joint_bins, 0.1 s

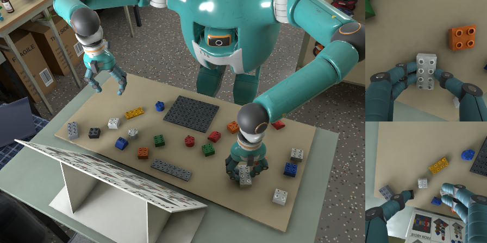R joints 109 74 -63 102 101 -100 -51, 508 -234 158, 0 0 -100, -27 96 0, 54, tips 0 -36 146, 12 35 146, -12 35 146. L joints 118 64 -98 83 104 -73 -27, 589 236 32, 0 0 -100, -37 93 0, 25, tips 0 21 145, 12 -21 146, -12 -21 146. Torso joints 385. Base. Camera 1056 305 784, -59 -31 -75, -38 92 -8

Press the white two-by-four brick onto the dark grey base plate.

128 128 128 128 128 128 128 110 128 128 128 128 128 128 128 128 128 129 128 128 128 128 127 128 17 128 125 127 128 130 127 128 130 127 128 128 128 128
